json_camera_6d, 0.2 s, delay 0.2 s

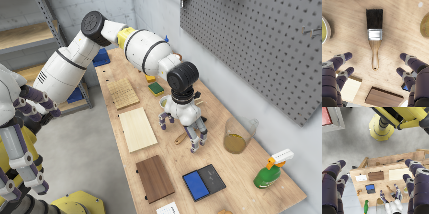R -320 100 488, 7 69 72, -24 -69 68, 202, tips 29 -117 235, 29 116 235, -29 116 235, -29 -116 235. L 100 126 901, 7 69 72, 69 49 -53, 165, tips 30 98 235, 29 -93 235, -29 -93 235, -29 93 235. Camera 788, -7 -69 -72
{"right": {"position": [-0.320, 0.100, 0.488], "rotation": [-0.968, 0.222, -0.117, -0.240, -0.689, 0.684], "gripper": 0.202, "thumb": [0.029, -0.117, 0.235], "index": [0.029, 0.116, 0.235], "middle": [-0.029, 0.116, 0.235], "ring": [-0.029, -0.116, 0.235]}, "left": {"position": [0.100, 0.126, 0.901], "rotation": [0.718, -0.539, 0.441, 0.692, 0.487, -0.533], "gripper": 0.165, "thumb": [0.030, 0.098, 0.235], "index": [0.029, -0.093, 0.235], "middle": [-0.029, -0.093, 0.235], "ring": [-0.029, 0.093, 0.235]}}

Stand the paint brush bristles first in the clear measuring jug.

{"right": {"position": [-0.320, 0.100, 0.488], "rotation": [-0.968, 0.222, -0.116, -0.240, -0.689, 0.684], "gripper": 0.202, "thumb": [0.029, -0.117, 0.235], "index": [0.029, 0.116, 0.235], "middle": [-0.029, 0.116, 0.235], "ring": [-0.029, -0.116, 0.235]}, "left": {"position": [0.100, 0.126, 0.901], "rotation": [0.718, -0.539, 0.441, 0.692, 0.487, -0.533], "gripper": 0.148, "thumb": [0.030, 0.089, 0.236], "index": [0.029, -0.082, 0.236], "middle": [-0.029, -0.083, 0.236], "ring": [-0.029, 0.084, 0.236]}}
